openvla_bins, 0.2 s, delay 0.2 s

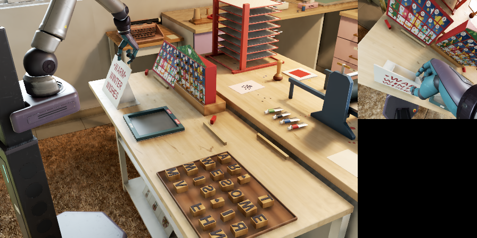R -263 -286 1762, -43 86 29, 84 26 48, 20, tips 15 22 124, 15 72 125, 6 44 74, -10 40 66, -21 39 60. Base. Camera 788, -3 -87 -49

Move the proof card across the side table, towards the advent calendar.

128 128 128 128 128 128 53 128 128 128 128 128 128 128 128 128 128 128 128 128 128 128 128 128 128
